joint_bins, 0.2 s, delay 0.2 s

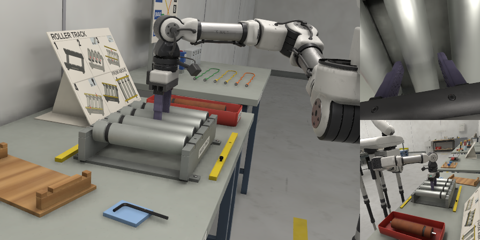R joints 77 109 -84 110 -71 89 34, 668 -147 90, 0 -1 -100, -1 100 -1, 58. Torso joints 528. Base. Camera 353 880 377, 24 -93 -27, -96 -27 9

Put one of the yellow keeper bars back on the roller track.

102 124 130 105 123 138 65 135 128 128 128 128
